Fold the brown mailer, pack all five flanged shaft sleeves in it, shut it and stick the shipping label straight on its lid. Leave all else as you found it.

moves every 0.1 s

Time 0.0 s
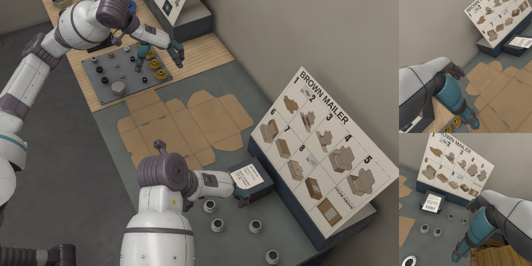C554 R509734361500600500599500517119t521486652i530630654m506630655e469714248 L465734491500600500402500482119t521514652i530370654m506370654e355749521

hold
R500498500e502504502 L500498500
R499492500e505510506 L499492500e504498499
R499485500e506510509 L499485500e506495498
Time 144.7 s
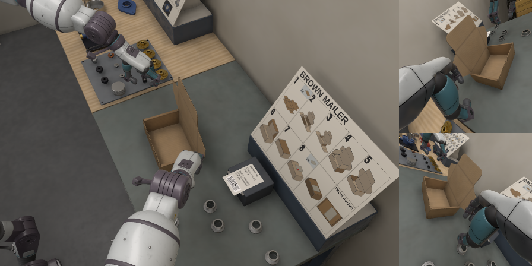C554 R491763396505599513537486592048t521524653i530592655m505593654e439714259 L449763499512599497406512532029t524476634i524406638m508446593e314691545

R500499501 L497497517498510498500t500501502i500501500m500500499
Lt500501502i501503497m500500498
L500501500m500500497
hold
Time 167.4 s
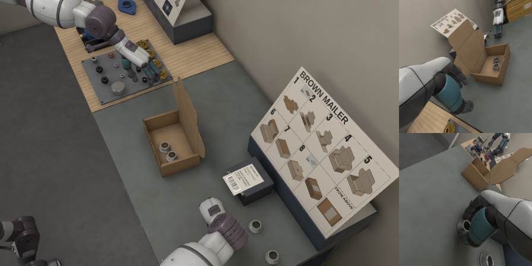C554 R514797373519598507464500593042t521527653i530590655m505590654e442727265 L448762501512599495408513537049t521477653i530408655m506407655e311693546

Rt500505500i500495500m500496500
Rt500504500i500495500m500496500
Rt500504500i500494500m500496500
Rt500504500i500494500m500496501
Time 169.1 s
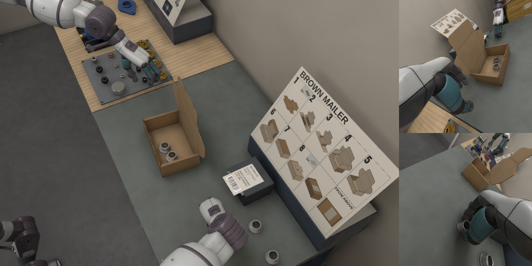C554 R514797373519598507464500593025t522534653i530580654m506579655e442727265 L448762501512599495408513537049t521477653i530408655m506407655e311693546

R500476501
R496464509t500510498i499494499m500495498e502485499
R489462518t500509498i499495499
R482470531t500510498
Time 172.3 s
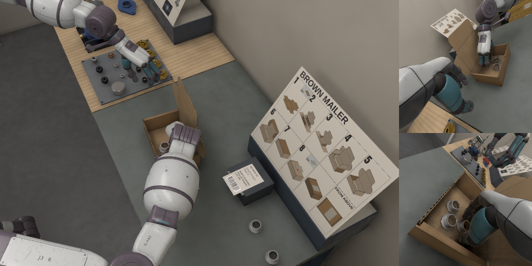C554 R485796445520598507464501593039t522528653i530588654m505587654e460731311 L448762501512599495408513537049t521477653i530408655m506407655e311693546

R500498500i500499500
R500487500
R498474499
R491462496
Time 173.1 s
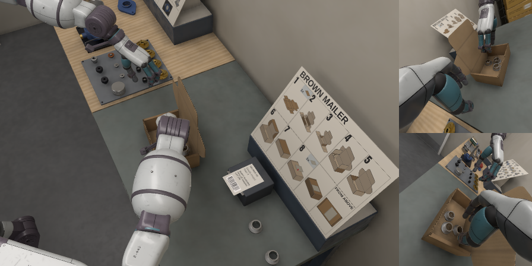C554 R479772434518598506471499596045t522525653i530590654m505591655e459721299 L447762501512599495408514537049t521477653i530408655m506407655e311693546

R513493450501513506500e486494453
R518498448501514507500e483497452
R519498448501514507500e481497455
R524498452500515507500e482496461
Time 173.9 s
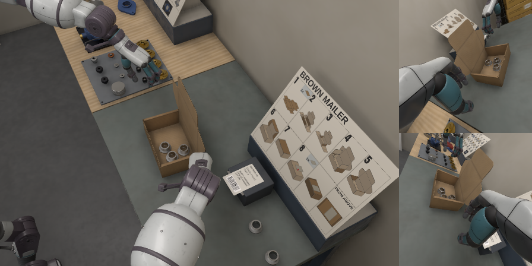C554 R502771396501600505515495599046t522525653i530591654m505591655e446717269 L448762501512599495408513537049t521477653i530408655m506407655e311693546

R549501474501514506500e499500498
R548500474501515505500e501499501
R548500474500515505500e502499503
R549499474500514505500e503498505
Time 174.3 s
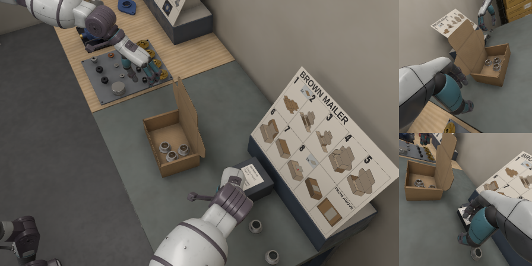C554 R523771383493599507536496593046t522525653i530591654m505591655e446717269 L448762501512599495408513537049t521477653i530408655m506407655e311693546

R549500474500514505500
R549500474500514505500
R548502474500514505500
R545508476500514505500
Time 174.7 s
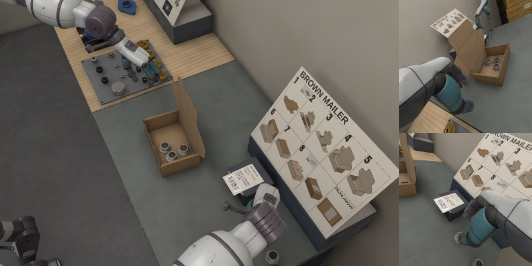C554 R543771371485598511556499583046t522525653i530591654m505591655e449718274 L448762501512599495408513537049t521477653i530408655m506407655e311693546

R539516479500512504500e507503515
R523523488500507501500
R508525496
R500517500
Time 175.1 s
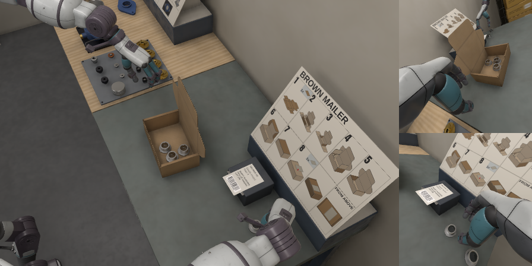C554 R551781366483598513563501578046t522525653i530591654m505591655e451721279 L448762501512599495408513537049t521477653i530408655m506407655e311693546

hold
hold
R499501501500500500500
R499502501
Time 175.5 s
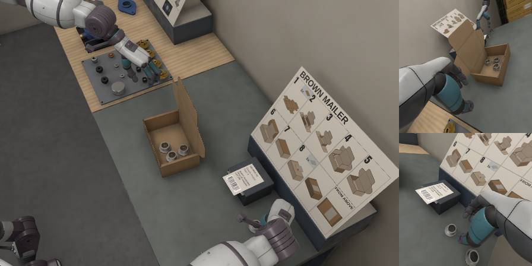C554 R551781366484598513563500578046t522525653i530591654m505591655e451721278 L448762501512599495408513537049t521477653i530408655m506407655e311693546

R495507505
R489512508
R484520511
R485524512
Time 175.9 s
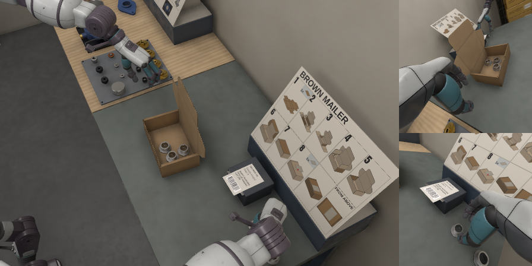C554 R546788370484598512563500578046t522525653i530591654m505591655e450723277 L448762501512599495408513537049t521477653i530408655m506407655e311693546

R490525508e499506500
R496521504
R500516501
R500512500
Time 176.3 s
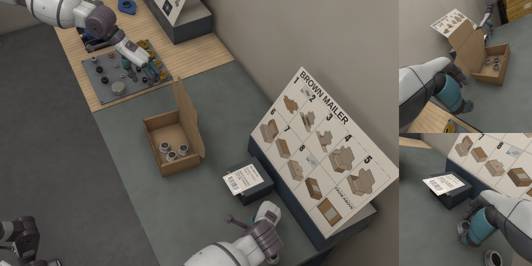C554 R545796372484598513563500578046t522525653i530591654m505591655e449726278 L448762501512599495408513537049t521477653i530408655m506407655e311693546

R500505500
hold
Rt500503500m500498500
Rt500507500i499496500m500495500
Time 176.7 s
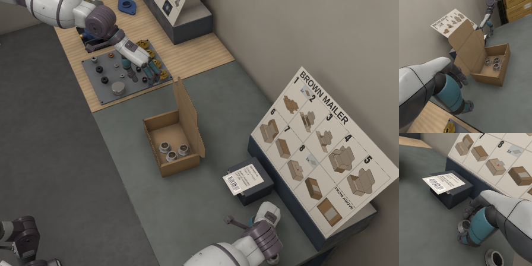C554 R545797372484598513563500578044t522526653i530591654m505590654e449727278 L448762501512599495408513537049t521477653i530408655m506407655e311693546

hold
Rt500505500m500495500
Rt500504500i500496500m500495500
Rt500504500i500496500m500495500
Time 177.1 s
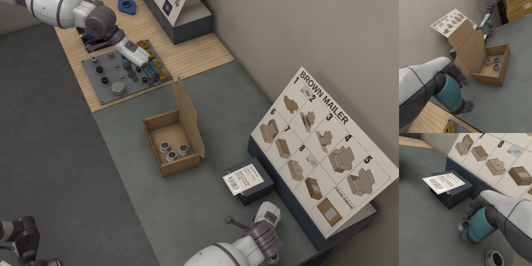C554 R545797372484598513563500578032t522533653i529585654m505585655e449727278 L448762501512599495408513537049t521477653i530408655m506407655e311693546

Rt499504500m501500500
Rt499499500i500496501m500501500
hold
Rt500504499i500499500m500498500
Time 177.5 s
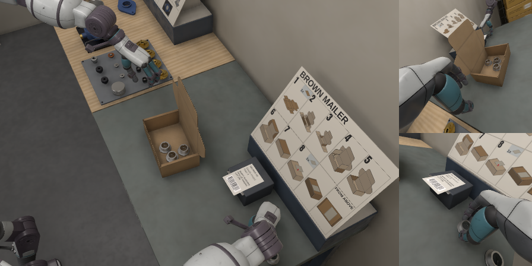C554 R545797372484598513563500578031t521532654i529582655m506585655e449727278 L448762501512599495408513537049t521477653i530408655m506407655e311693546

Rt501509498i500498498m500497499
Rt501511498i500497498m500496499
Ri500495499
Rt500508498i500495499m500496499
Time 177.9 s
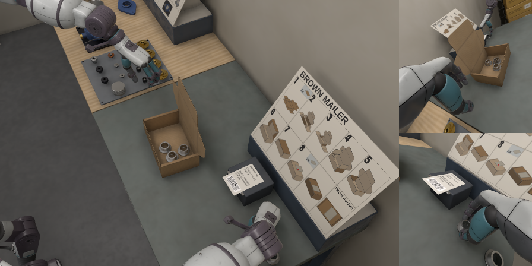C554 R545797372484598513563500578028t522535653i530582654m505585655e449727278 L448762501512599495408513537049t521477653i530408655m506407655e311693546

hold
Rt500508498m501495499
hold
R500498500t500509498
R500487500m500495498
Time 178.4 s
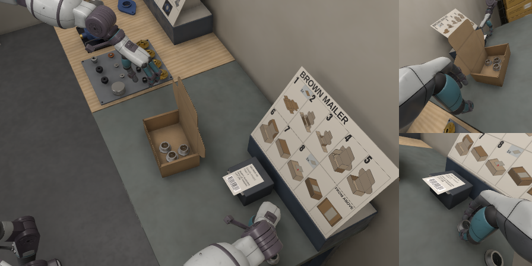C554 R545796372484598513563500578028t521535653i530582654m506584655e449727278 L448762501512599495408513537049t521477653i530408655m506407655e311693546

R500473500i500495499
R500458500t501510498
R497450501t501511497i500494498e501479495
R487453506e498480491
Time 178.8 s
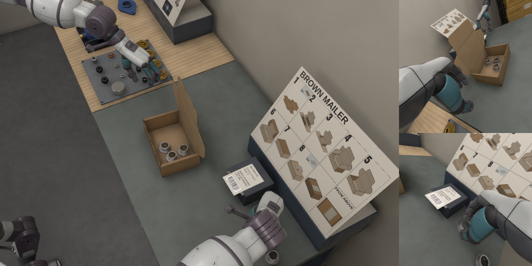C554 R544778373484598513563500578027t521535653i530582654m506584655e449721276 L448762501512599495408513537049t521477653i530408655m506407655e311693546

R475465513m500495498e496483488
R462482520
R455493524
R451499526
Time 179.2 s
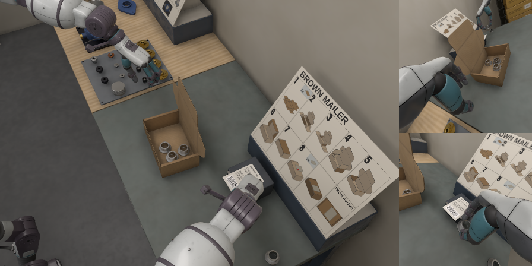C554 R527771382484598512563500578027t522536653i530582654m505584655e446716270 L448762501512599495408513537049t521477653i530408655m506407655e311693546

R451500525
R451500525e496496493
R451500526e497496495
R451500526e499497498
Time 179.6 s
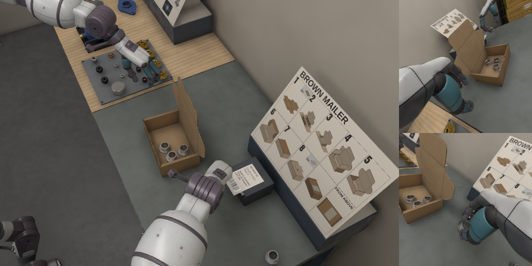C554 R506771394484598513563500578027t522536653i530582654m505584655e444715266 L448762501512599495408513537049t521477653i530408655m506407655e311693546

R451501526
R454499529
R458498534
R465499541t500510498m501494498
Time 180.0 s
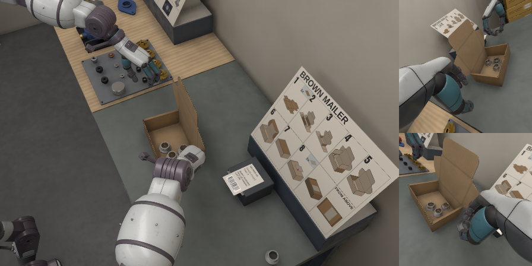C554 R487771408484598513563500578027t522536653i530582654m505584655e446715269 L448762501512599495408513537049t521477653i530408655m506407655e311693546

R473499547e518502534
R477499550e520499542
R479498551
R479499551
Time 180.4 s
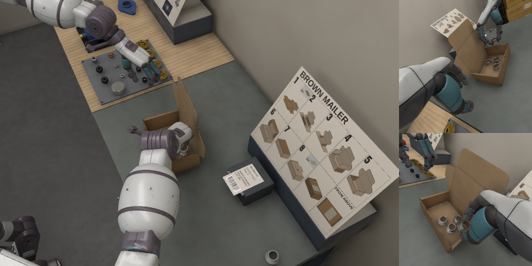C554 R477770431484598512563501578027t521536653i530582654m505584655e455716286 L448762501512599495408513537049t521477653i530408655m506407655e311693546

R479498551e515503547
R479498550e513501548
R479500550e511503548
R480510546e508507545
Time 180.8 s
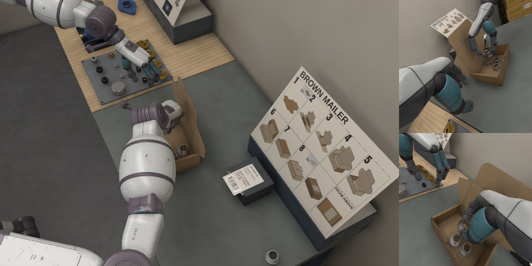C554 R469771453483598512562501578027t521536653i530582654m505584655e462718308 L448762501512599495408513537049t521477653i530408655m506407655e311693546

R484521539
R491536522501500500500
R497548506 L500500499
R501544499e496522500
